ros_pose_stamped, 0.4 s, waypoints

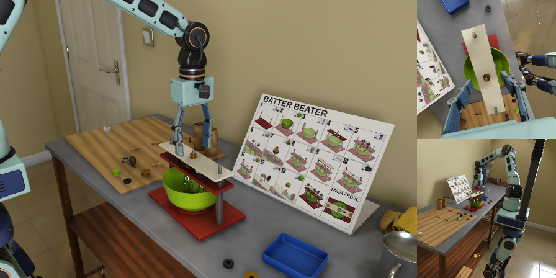R 466 -285 199, 0 1 -100, -100 10 0, 78. Base. Camera -59 -905 559, 63 67 -39, 73 -68 0
pose: {position: {x: 0.4665, y: -0.2851, z: 0.1989}, orientation: {x: -0.671, y: 0.741, z: 0.002, w: 0.001}}
gripper: {position: 0.0778}
base: {forward: 0.0000, left: 0.0000, turn_left: 0.000}

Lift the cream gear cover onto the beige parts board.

pose: {position: {x: 0.4670, y: -0.2843, z: 0.1778}, orientation: {x: -0.671, y: 0.741, z: 0.001, w: 0.002}}
base: {forward: -0.0001, left: -0.0002, turn_left: 0.000}
